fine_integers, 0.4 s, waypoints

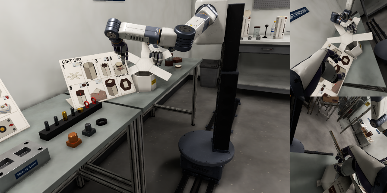R 376 114 979, 3 17 -99, -68 73 11, 15, tips 15 34 123, 23 66 124, 6 61 124, -10 40 64, -21 39 58. L 495 454 1084, 3 -17 -98, -17 97 -17, 42, tips 15 -18 124, 24 -75 125, 7 -75 125, -10 -41 66, -21 -39 59. Base. Camera 114 1513 1327, 23 -89 -39, -97 -23 -5
37616,11388,97862,-11096,28371,2256,1463,1513,3431,12290,2327,6645,12450,610,6144,12432,-997,4028,6363,-2120,3942,5762,49512,45419,108361,-2647,31055,-2720,4195,1491,-1826,12427,2371,-7532,12517,666,-7511,12509,-971,-4053,6592,-2113,-3928,5937,0,0,0

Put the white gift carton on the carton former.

37635,11460,97825,-11090,28381,2244,542,1582,3714,12265,2306,6237,12421,609,5605,12331,-989,4145,5797,-2074,3995,5345,48839,44739,108203,-2346,30925,-2905,7070,1491,174,12427,2371,-9532,12517,666,-9611,12509,-974,-4061,6602,-2138,-3972,5890,4,11,0
